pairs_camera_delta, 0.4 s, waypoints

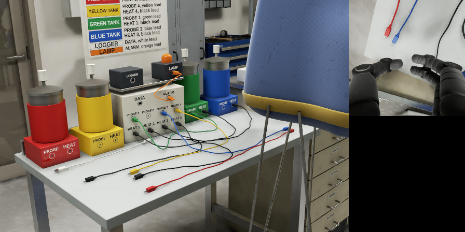R 450 -43 1771, 10 89 44, -93 -6 35, 18, tips 0 -21 159, 15 20 160, -15 19 160. Base. Camera 575, -3 -96 -28

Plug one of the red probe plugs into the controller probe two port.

position x=+35 y=+41 z=-63 rotation rx=-0.4 ry=+14.4 rz=+4.2 grip=+1 thumb thumb_x=+0 thumb_y=+0 thumb_z=+0 index index_x=+0 index_y=-1 index_z=+0 middle middle_x=+0 middle_y=+0 middle_z=+0 | base forward=+0 left=+0 turn_left=+0.0
